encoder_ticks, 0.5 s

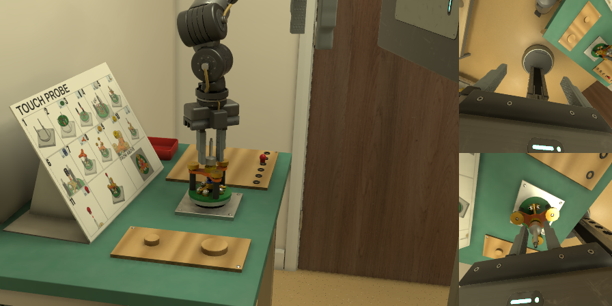R joints 77 46 -107 110 -68 -17 46, 427 -312 109, 0 0 -100, -96 -28 0, 32. L joints 128 22 -97 133 -70 31 -156, 365 128 452, 0 0 -100, 0 -100 0, 110. Torso joints 929. Camera 638 967 592, -18 -92 -34, -98 18 3
2928,2570,825,3303,1277,1853,2576,32,3505,2294,949,3556,1247,2400,277,110,929

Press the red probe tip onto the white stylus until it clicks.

3002,2583,824,3369,1231,1897,2635,32,3506,2295,950,3557,1247,2401,277,110,929
